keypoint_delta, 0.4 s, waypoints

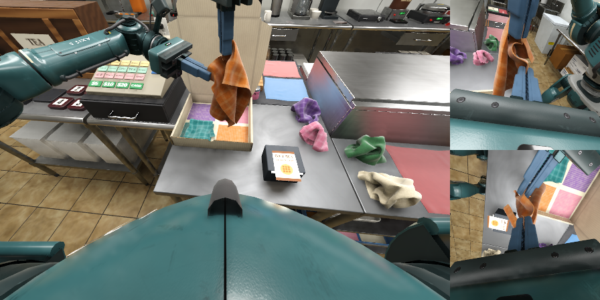R 1 121 379, 0 100 0, -41 0 91, 2. L -44 175 372, 89 26 -38, -39 -2 -92, 2. Base. Head 0 52. Camera 495, 0 79 62, 100 0 0

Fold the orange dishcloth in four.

R508493497496501503505501497 L488436494493549528486549520 B500500500 E499500
